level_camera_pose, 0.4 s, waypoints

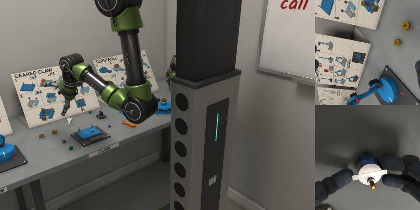R 97 683 1853, 0 100 0, 42 0 -91, 33, tips 0 -25 129, 12 24 130, -12 25 130. L -464 470 1178, -68 56 47, 46 83 -32, 126, tips 0 75 145, 12 -74 147, -12 -74 147. Base. Camera 692, 0 39 92, 100 1 0
R524671713500600500542500409033t500500500i500500500m500500500 L384617544432556547546583468126t500500500i500500500m500500500 B500500500

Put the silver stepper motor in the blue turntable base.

R524671714500600500542500409044t500494501i500506500m500506500
